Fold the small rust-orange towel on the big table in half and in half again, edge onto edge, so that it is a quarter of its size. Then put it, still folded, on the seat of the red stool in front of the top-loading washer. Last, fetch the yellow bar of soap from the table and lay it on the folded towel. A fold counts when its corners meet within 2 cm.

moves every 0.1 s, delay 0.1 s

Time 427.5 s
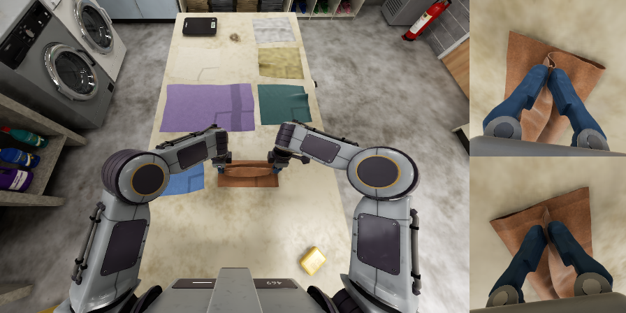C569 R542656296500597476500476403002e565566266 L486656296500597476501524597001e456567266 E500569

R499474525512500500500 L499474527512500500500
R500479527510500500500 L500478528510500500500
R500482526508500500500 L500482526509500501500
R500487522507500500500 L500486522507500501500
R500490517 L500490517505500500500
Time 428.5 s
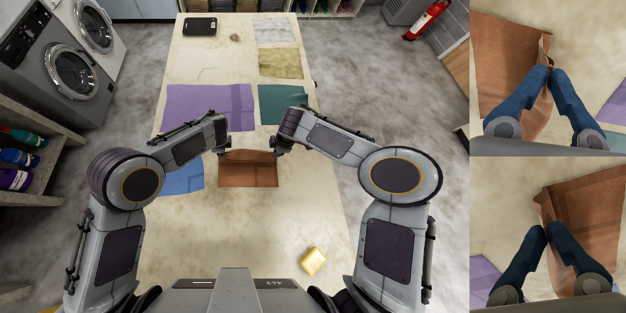C569 R542648307500600492499492400002e565563265 L486648307500600492501508600001e458563265 E500569

R500514483495500500500 L500515484495500500500
R500512486495500500500 L500512485496500500500
R500510488496500500500 L500509488496500500500
L500506492
R500503496
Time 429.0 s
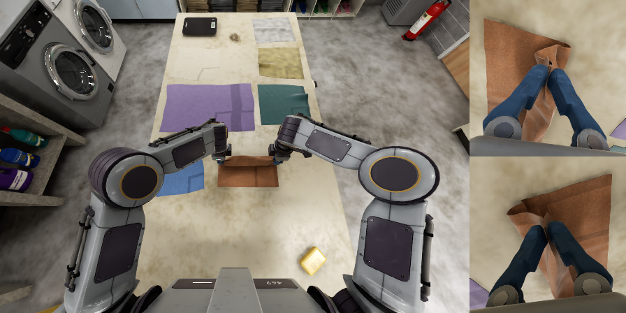C569 R542653302500599486499486401002e566565266 L486652302500599487501513599001e457564266 E500569

L500501499
hold
hold
hold
hold
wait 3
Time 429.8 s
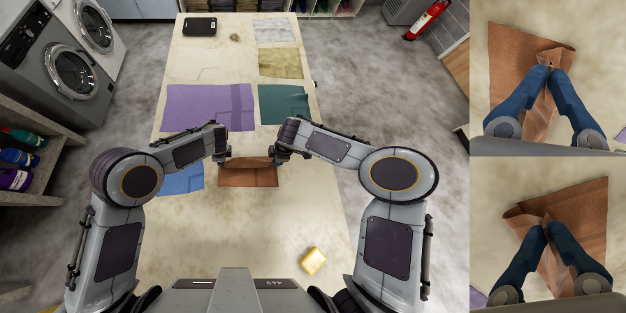C569 R542653301500599486499486401002e566565266 L486653301500599486501514599001e457564266 E500569

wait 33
R500499500 L500499501
R500494504502500500500 L500494504501500500500
R500488508504500500500 L500488509503500500500e498497499
R500481514506500500500 L500481514506500500500
R500477517507500500500 L500478517507500500500
R500477519508500500500 L500478518507500500500
